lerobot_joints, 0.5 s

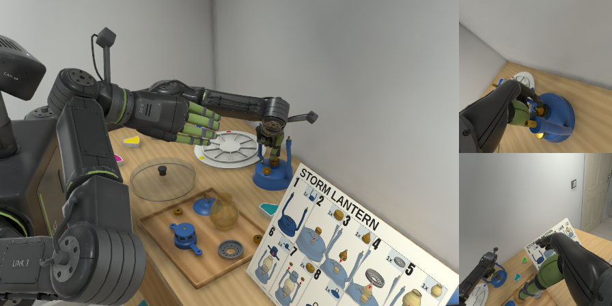R joints 118 34 -61 126 -104 93 -43, 378 -7 452, 34 73 -60, 91 -41 2, 96, tips 15 -12 123, 21 106 124, 4 106 125, -13 107 122, -28 104 102. L joints 88 35 -93 52 55 -96 105, 617 419 88, 0 0 -100, -3 -100 0, 0, tips 5 -37 125, 26 -57 126, 7 -45 69, -9 -41 62, -21 -40 56. Torso joints 358. Base. Camera 414 -817 870, 5 85 -53, 100 -7 -2
{"right_j1.pos": 118.4, "right_j2.pos": 34.0, "right_j3.pos": -61.1, "right_j4.pos": 126.2, "right_j5.pos": -104.0, "right_j6.pos": 93.1, "right_j7.pos": -43.0, "right_grip.pos": 100, "right_thumb_x.pos": 14.9, "right_thumb_y.pos": -12.0, "right_thumb_z.pos": 123.1, "right_index_x.pos": 21.1, "right_index_y.pos": 105.6, "right_index_z.pos": 124.2, "right_middle_x.pos": 3.9, "right_middle_y.pos": 106.2, "right_middle_z.pos": 125.3, "right_ring_x.pos": -12.6, "right_ring_y.pos": 106.7, "right_ring_z.pos": 121.6, "right_little_x.pos": -28.2, "right_little_y.pos": 104.4, "right_little_z.pos": 102.2, "left_j1.pos": 88.0, "left_j2.pos": 34.5, "left_j3.pos": -92.7, "left_j4.pos": 52.0, "left_j5.pos": 55.3, "left_j6.pos": -96.1, "left_j7.pos": 104.9, "left_grip.pos": 0, "left_thumb_x.pos": 4.5, "left_thumb_y.pos": -36.9, "left_thumb_z.pos": 124.8, "left_index_x.pos": 26.1, "left_index_y.pos": -56.6, "left_index_z.pos": 125.8, "left_middle_x.pos": 6.7, "left_middle_y.pos": -44.6, "left_middle_z.pos": 69.1, "left_ring_x.pos": -9.3, "left_ring_y.pos": -41.3, "left_ring_z.pos": 62.0, "left_little_x.pos": -21.4, "left_little_y.pos": -40.3, "left_little_z.pos": 55.6, "t1.pos": 358.0, "forward.pos": 0.0, "left.pos": 0.0, "turn_left.pos": 0.0}

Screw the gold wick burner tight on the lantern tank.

{"right_j1.pos": 118.4, "right_j2.pos": 34.0, "right_j3.pos": -61.1, "right_j4.pos": 126.2, "right_j5.pos": -104.0, "right_j6.pos": 93.1, "right_j7.pos": -43.0, "right_grip.pos": 100, "right_thumb_x.pos": 14.9, "right_thumb_y.pos": -11.9, "right_thumb_z.pos": 123.1, "right_index_x.pos": 21.1, "right_index_y.pos": 105.6, "right_index_z.pos": 124.2, "right_middle_x.pos": 3.9, "right_middle_y.pos": 106.2, "right_middle_z.pos": 125.3, "right_ring_x.pos": -12.6, "right_ring_y.pos": 106.7, "right_ring_z.pos": 121.6, "right_little_x.pos": -28.2, "right_little_y.pos": 104.3, "right_little_z.pos": 102.2, "left_j1.pos": 87.8, "left_j2.pos": 34.6, "left_j3.pos": -92.7, "left_j4.pos": 52.0, "left_j5.pos": 55.3, "left_j6.pos": -95.9, "left_j7.pos": 105.0, "left_grip.pos": 12, "left_thumb_x.pos": 16.1, "left_thumb_y.pos": -28.5, "left_thumb_z.pos": 124.6, "left_index_x.pos": 14.3, "left_index_y.pos": -66.2, "left_index_z.pos": 125.8, "left_middle_x.pos": 6.6, "left_middle_y.pos": -44.6, "left_middle_z.pos": 68.4, "left_ring_x.pos": -9.3, "left_ring_y.pos": -41.3, "left_ring_z.pos": 62.1, "left_little_x.pos": -21.0, "left_little_y.pos": -40.4, "left_little_z.pos": 54.8, "t1.pos": 358.0, "forward.pos": 0.0, "left.pos": 0.0, "turn_left.pos": 0.0}
